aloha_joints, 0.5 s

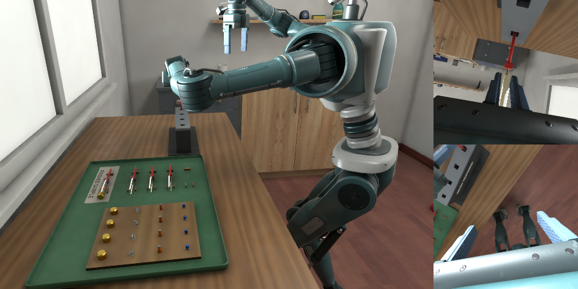R joints 103 10 -68 85 -78 115 -100, 417 -3 331, 0 0 -100, 0 -100 0, 110. L joints 74 47 -75 93 -87 36 -16, 604 104 186, 51 -69 -51, 80 59 0, 17. Torso joints 377. Base. Camera -187 1048 442, 51 -77 -38, -84 -55 0
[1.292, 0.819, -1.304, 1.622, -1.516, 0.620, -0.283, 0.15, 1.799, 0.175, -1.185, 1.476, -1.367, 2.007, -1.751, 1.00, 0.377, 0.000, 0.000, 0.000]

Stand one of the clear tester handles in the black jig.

[1.182, 0.801, -1.317, 1.580, -1.521, 0.532, -0.373, 0.00, 1.799, 0.175, -1.185, 1.477, -1.367, 2.007, -1.751, 1.00, 0.377, 0.000, 0.000, 0.000]
